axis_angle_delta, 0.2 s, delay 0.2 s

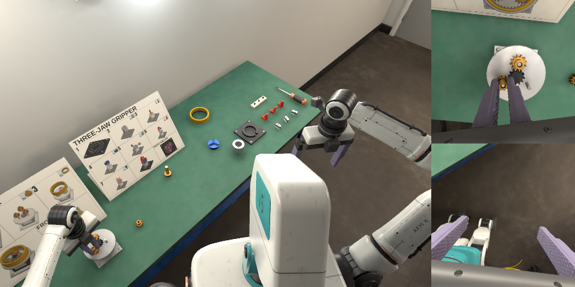R 364 -248 357, 0 0 -100, 0 -100 0, 128. L 313 507 88, 0 0 -100, 76 -65 0, 15. Base. Camera -96 140 1103, 62 -10 -78, -16 -99 0

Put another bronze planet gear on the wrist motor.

right position: 0.1 0.0 0.0
left position: 0.2 0.1 -0.2; rotation: 0.11 -0.93 -0.35 0.1; gripper: 4.1
base: 0.0 0.0 0.0
